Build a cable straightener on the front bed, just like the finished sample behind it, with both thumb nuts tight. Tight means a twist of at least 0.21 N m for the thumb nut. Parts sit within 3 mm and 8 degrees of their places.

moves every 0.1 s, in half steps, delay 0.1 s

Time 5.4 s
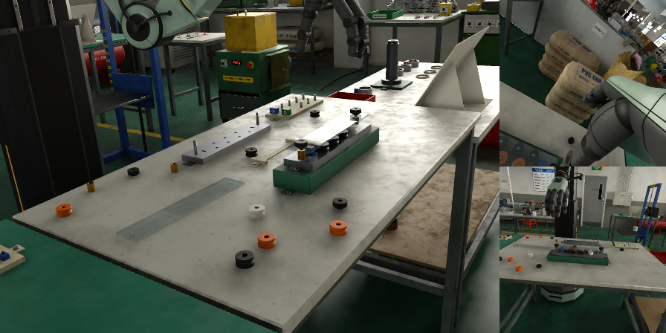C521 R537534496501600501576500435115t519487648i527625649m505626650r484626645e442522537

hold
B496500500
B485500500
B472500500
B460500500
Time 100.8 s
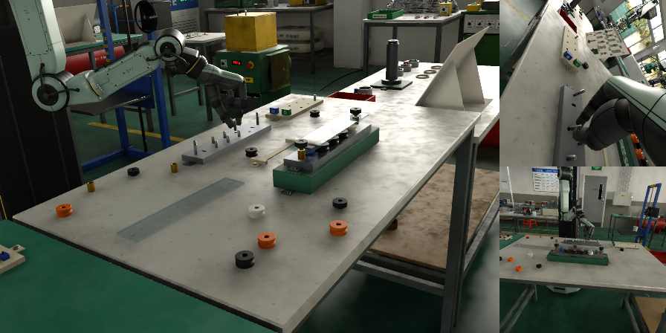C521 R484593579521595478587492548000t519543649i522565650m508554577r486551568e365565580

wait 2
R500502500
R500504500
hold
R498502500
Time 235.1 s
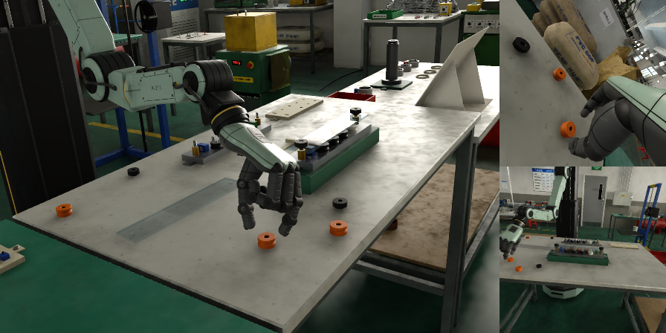C521 R501595433489594469585493448028t519524649i520589650m508552590r487548579e419547525

R500502502
R500512502
R498522502
R498526502
R500524502
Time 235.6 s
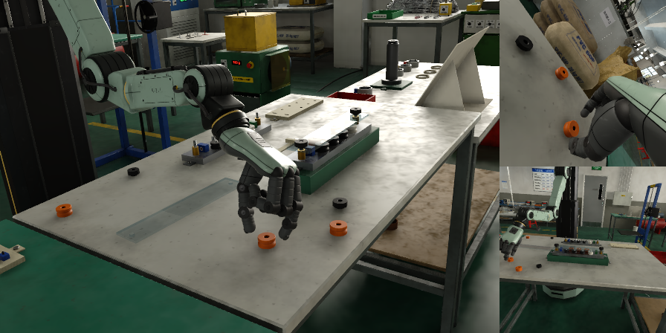C521 R501597434489594469585493448028t519524649i520589650m508552590r487548579e419548525

R500514502
hold
hold
hold
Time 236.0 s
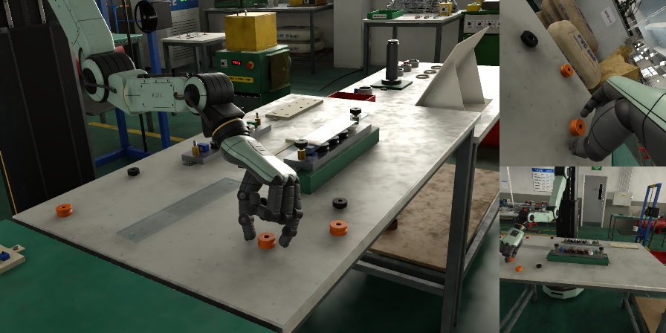C521 R501601434489594469585493448027t518524648i520589650m508552590r487548579e419548525

Rt501503501i500496500
Rt501505501i500494500
Rt501505500i500494500
Rt501507500i500494500
Rt501507500i500494500
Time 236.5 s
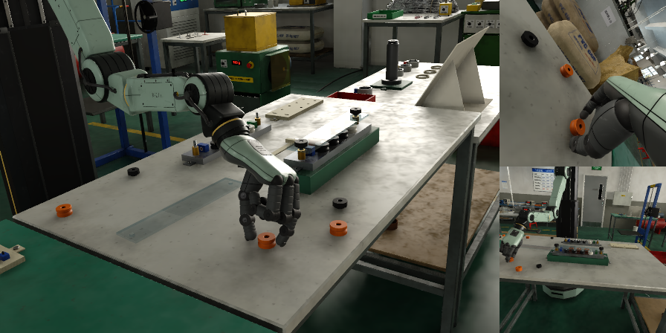C521 R501600434488594469585493448021t518527649i520583650m508552590r487548579e419548525

Rt501506500i500494500
Rt502507500i501494500
Rt502507500i501493500
Rt502505499i501495499
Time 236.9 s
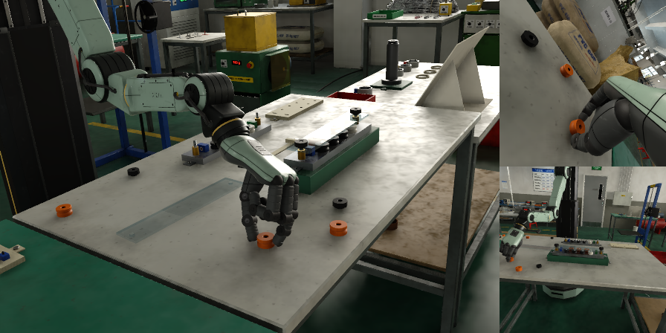C521 R501600434488594469585493448014t518532649i521577651m508552590r487548579e419548525

Rt502512496i502489496m500500497r500500498
Rt503520494i503482494m500499496r500500496
Rt503523493i503480493m500500496
Rm500500496r500500496
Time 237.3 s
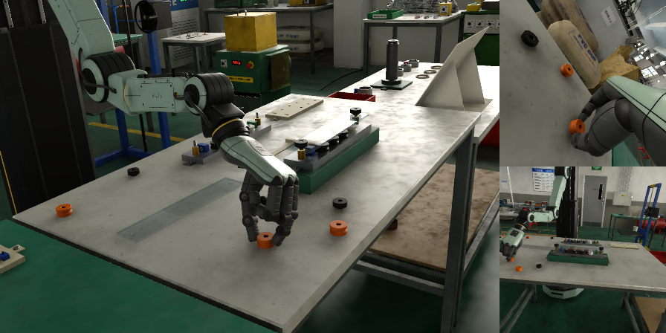C521 R501601434488594469585493448011t518533649i521575650m508552587r487548576e419548525

Rm500500496r500500497
Rm500500496r500500497
Rt504521494m500500496r500501497
hold
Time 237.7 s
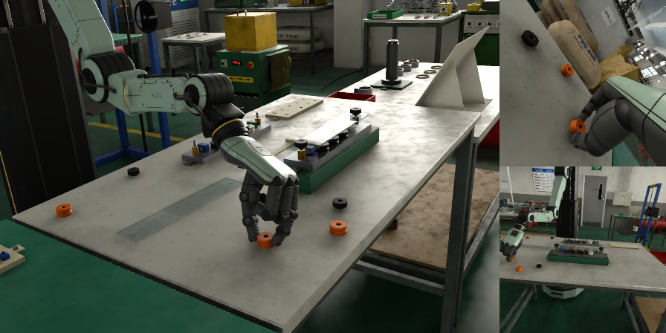C521 R501601434488594469585493448011t518534649i521575650m508552582r487548573e419548525

R502496498m500500496r500501497
R502486498
R502476498t503515496i502486496m500501497r500501497
R500472500t502510498i501491498m500501498
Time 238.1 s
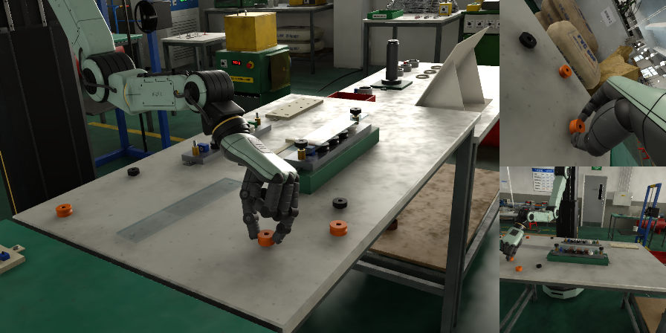C521 R501599434488594469585493448011t519534649i521575650m508553578r487550569e419548525

R500472500m500501498r500502498
R500474500
R502480500
hold
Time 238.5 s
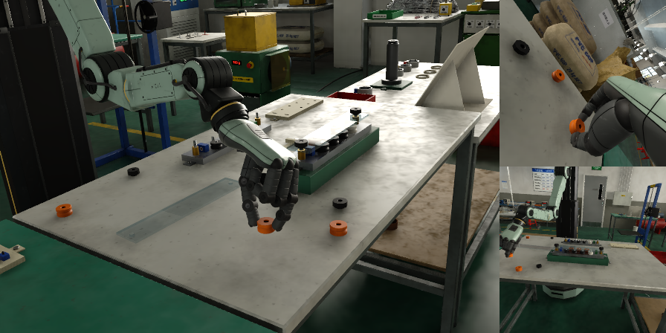C521 R502593434489594469585493448012t519533649i521576650m508554575r486552567e419547525

R500498500
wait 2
R497488510
R493474523
R488466540
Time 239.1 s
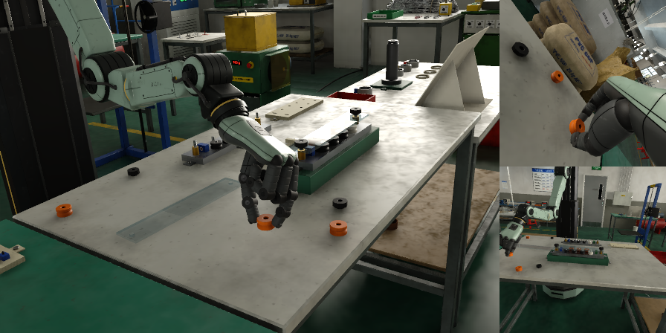C521 R501591435489594469585493448012t519533649i521576650m508554575r487552567e419548525

R486464554t501512497i502488496
R482476571t501514497i502485496
R477492583500502502500t501516496i502484495
R480500589t501518495i502482494
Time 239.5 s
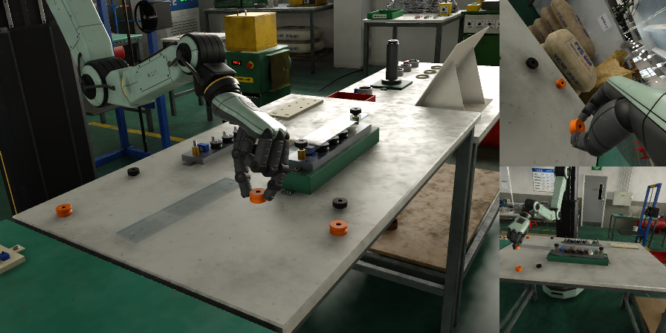C521 R498584447489594468585492448012t519533649i521576650m508554575r487552567e415553533

R482500589t501520494i503480493
R480500591502502502500t502521494
R476502591
R476502591i503480493
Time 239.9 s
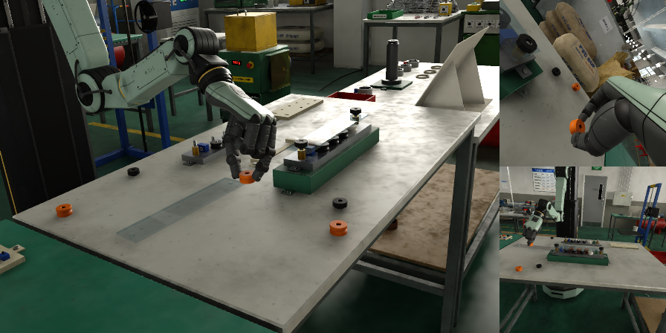C521 R494584466488594468584492447012t518534649i521576650m508554575r487552567e407559545

R476502591
R476502591502502502500
R478502591
R478502591502502502500
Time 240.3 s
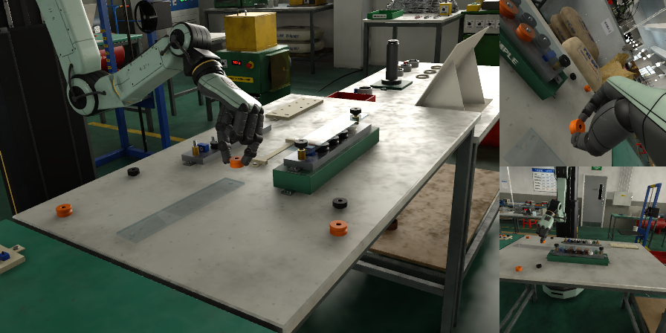C521 R488584487488594469584493446012t519534649i521575650m508554575r487552567e397563556

R476504593
R476504591
R476502589502502502500
R478502589
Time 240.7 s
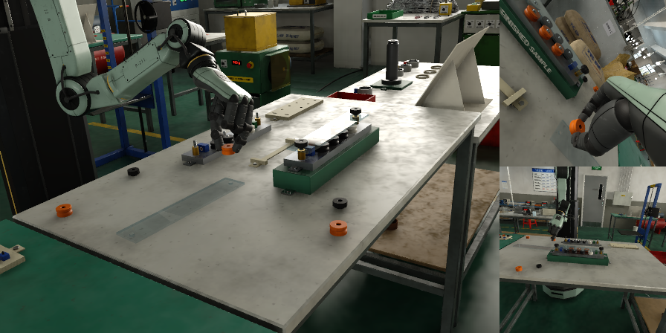C521 R483584507488594469584493445012t519534649i521575650m508554575r487552567e387564563

R480502589
R480502589
R478502591502502502500
R478502593
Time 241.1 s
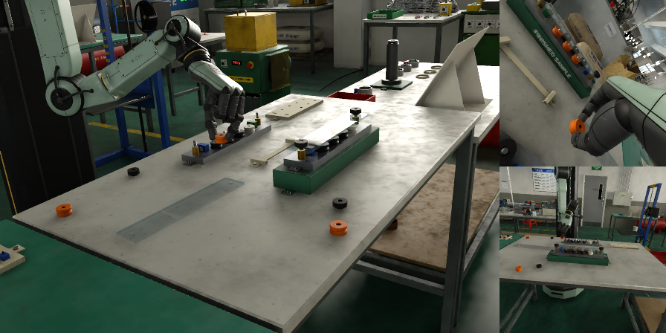C521 R478584527487594469583493445012t519534649i521575650m508554575r487552567e379565565

R478502593
R478506591502502502500
R480508587
R482512573
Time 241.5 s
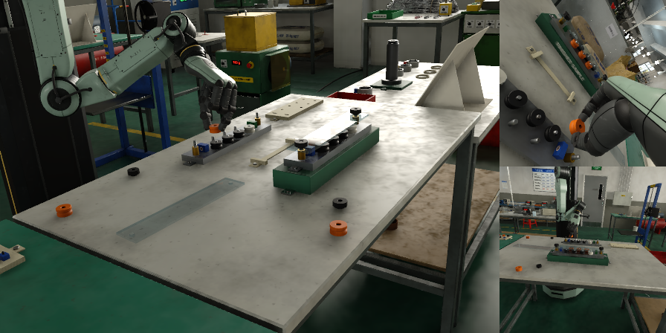C521 R473585547487594470582493443012t519534649i521575650m508554575r487552567e375565565

R486516554
R493520531
R497524510
R500518500t502518495i503483495
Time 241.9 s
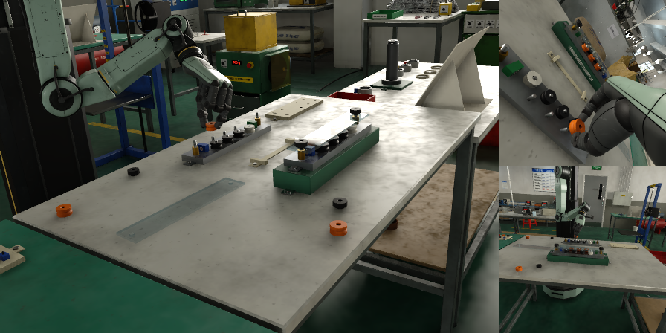C521 R470588559486594470582494443012t519534649i521575650m508554575r487552567e375565564

R502512498502500500500t501512497i502489497
R500506500t501510498i501491498
hold
Ri501490497
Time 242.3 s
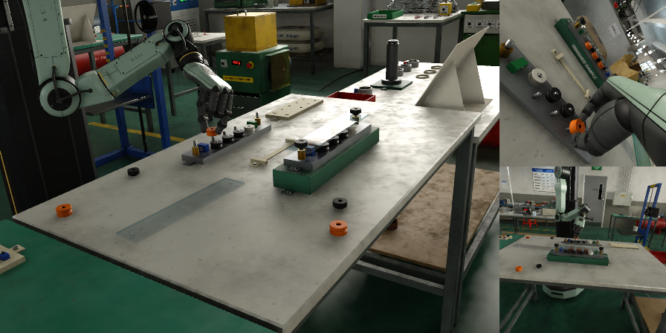C521 R470591559486595471582494443012t518533649i521576650m508554575r487552567e374565564

Rt501510498
hold
R502502498
R502504496
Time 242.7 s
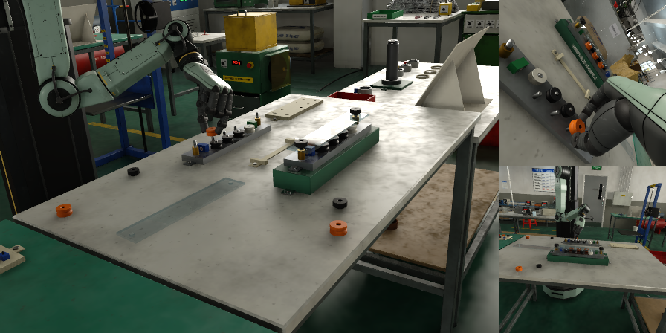C521 R470591559486595471582494443012t518533649i521576650m508554575r487552567e373565563

R500504498
R500504500
R500504500
R500504500
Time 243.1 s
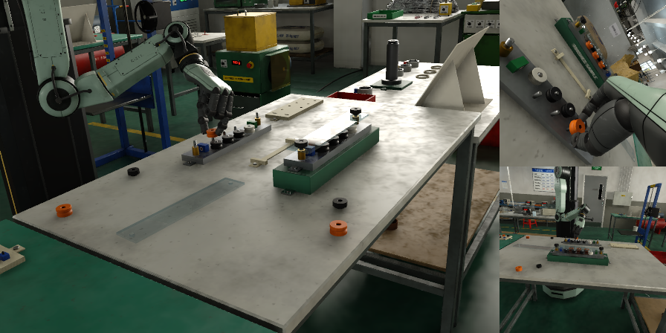C521 R470592559486595471582494443012t518533649i521576650m508554575r487552567e373565563

R500504500
hold
R500502500
hold
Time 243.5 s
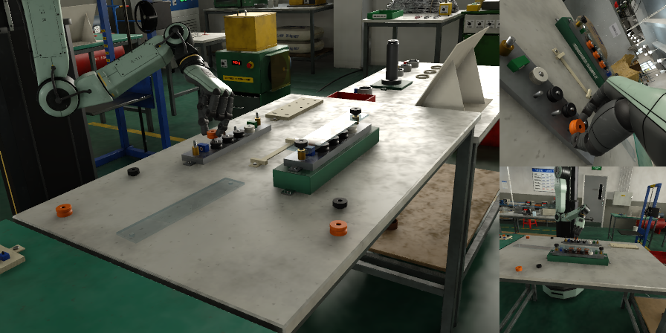C521 R470592559486595471582494443012t518533649i521576650m508554575r487552567e373565563

hold
hold
R500502500
R498506500
R498506500
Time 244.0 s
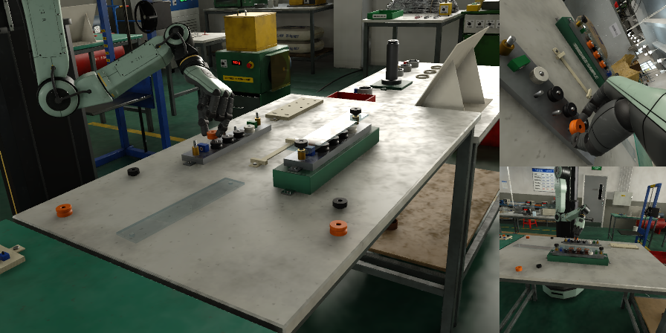C521 R470593559486595471582494443012t518533649i521576650m508554575r487552567e373565563

R500506498
hold
hold
hold
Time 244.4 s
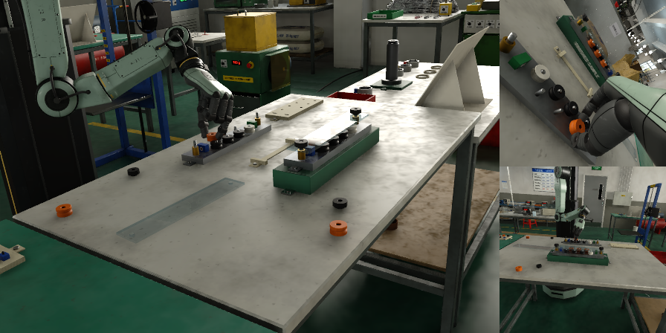C521 R470594559486595471582494443012t518533649i521576650m508554575r487552567e372564563

R502504502
R502508502
R502510500
R500510500
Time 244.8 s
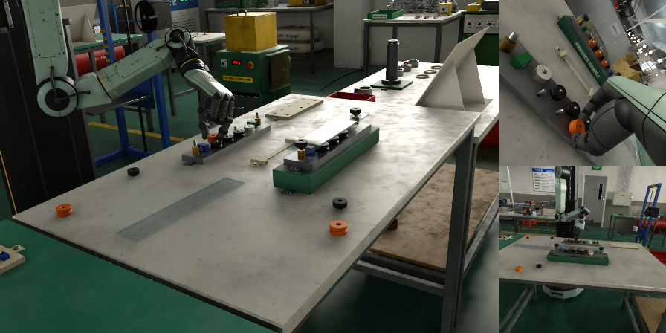C521 R471595559486595471582494443012t518533649i521576650m508554575r487552567e372564563

hold
R500502500
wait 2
R500498500t501508498i501493498
R500496500t500503499i500498499
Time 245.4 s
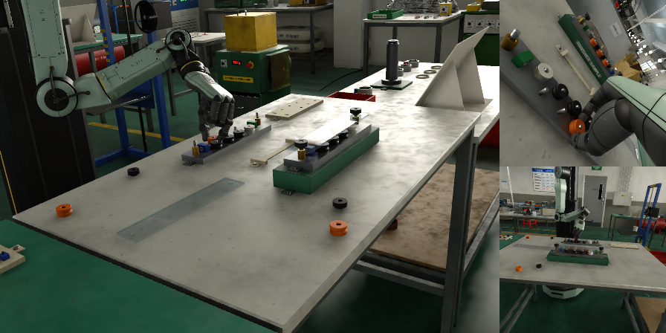C521 R471596559486595471582494443013t518533649i521576650m508554575r487552567e372564563

R500496500t500499500i500501500
R500496498
Rt500499500
R500498500t500499500i500501500
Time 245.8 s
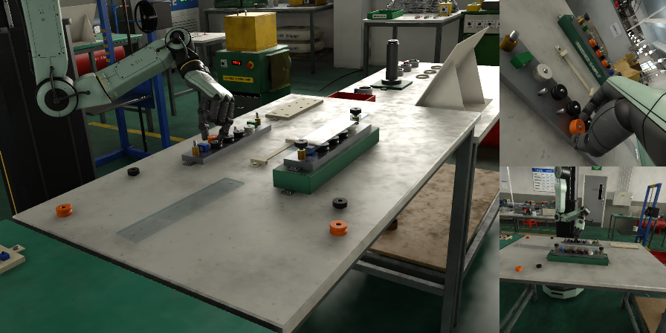C521 R471596559486595471582494443015t518531649i521578650m508554575r487552567e372564563

R498494500t500497500i499503500
R498488500t501496500i499506500m500499503r500498504
R500484500t501498500i499504500m500499505r500497507
R500484500t501500500m500499510r500497508
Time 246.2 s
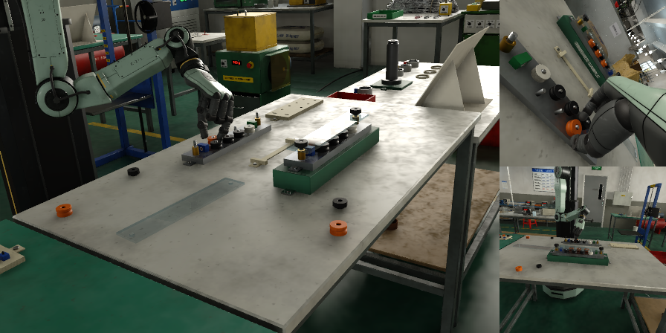C521 R470594559486595471582494443019t518529649i520581650m508553576r487551568e372564563

R500490500m500500510r500499507
Rm500500507r500500505
Rr500500504
Rm500500502
